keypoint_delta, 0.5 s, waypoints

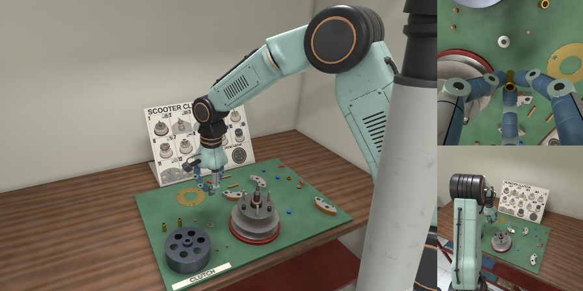R -17 511 679, -1 100 0, -30 0 95, 8, tips 0 -13 146, 11 7 147, -9 5 146. Base. Camera 654, 1 48 88, 100 -1 0

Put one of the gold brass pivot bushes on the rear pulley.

R619450500497500507507500493t500506497i493495496m506497496 B500500500
